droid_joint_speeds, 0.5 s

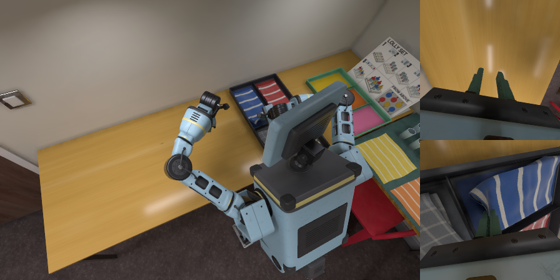R joints 136 39 -102 119 -109 78 -6, 531 -147 852, 42 0 -91, 91 -1 42, 3. L joints 154 41 -100 95 -67 98 -52, 522 224 1001, 0 0 -100, -97 26 0, 30. Torso joints 294. Base. Camera 18 487 1943, 41 -22 -89, -41 -91 4

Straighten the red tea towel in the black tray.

[0.01, -0.01, -0.02, -0.02, 0.00, -0.02, -0.01, 0.83, -0.01, 0.00, 0.00, 0.00, 0.00, -0.01, 0.00, 0.73, 0.003, 0.000, 0.000, 0.000]
